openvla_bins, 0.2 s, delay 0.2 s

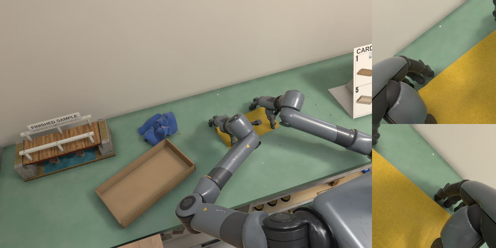R 337 -33 1309, 4 59 80, -52 -67 53, 96, tips 17 -20 118, 30 113 119, 6 114 121, -19 114 117. L 167 41 1263, 5 60 80, 43 71 -56, 96, tips 17 19 118, 30 -112 120, 6 -114 121, -19 -113 117. Camera 1027, -7 -63 -77

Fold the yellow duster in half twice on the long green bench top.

128 128 128 128 128 128 255 128 130 129 128 127 129 128 127 129 128 126 129 128 128 128 128 128 128 255 128 126 129 128 130 129 128 130 129 128 129 129
